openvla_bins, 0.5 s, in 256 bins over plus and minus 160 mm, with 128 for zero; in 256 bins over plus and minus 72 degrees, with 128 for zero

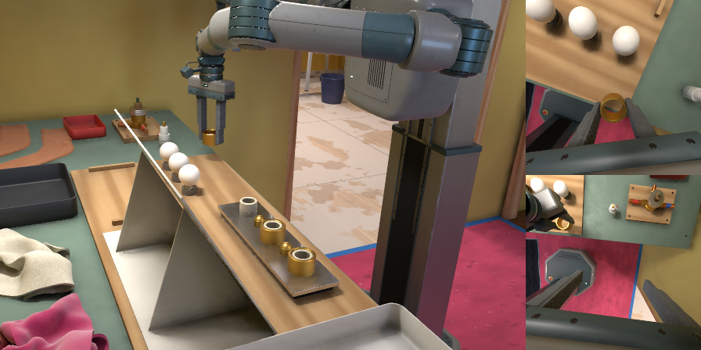R -105 -403 1628, -4 92 39, -39 -37 84, 128. L -145 -106 1490, -4 92 39, -81 -25 52, 50. Base. Camera 567, 4 -92 -39

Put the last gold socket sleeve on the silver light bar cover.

128 128 128 128 128 128 255 148 146 70 128 128 128 87 128 128 128
